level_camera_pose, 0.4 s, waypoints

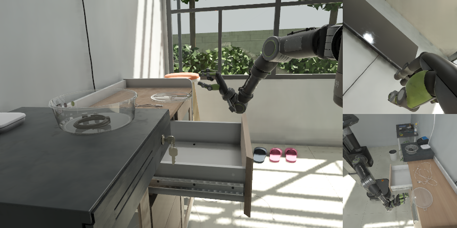R 125 184 1132, -99 -9 13, 9 -100 -1, 24, tips 16 30 113, 26 70 114, 7 70 114, -12 46 63, -26 44 58. Camera 409, -1 29 96, 100 4 0
R531546533401491513509400499024t500500500i500500500m500500500r500500500l500500500

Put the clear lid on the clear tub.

R531565533401491513509400499024i500501500m499501500
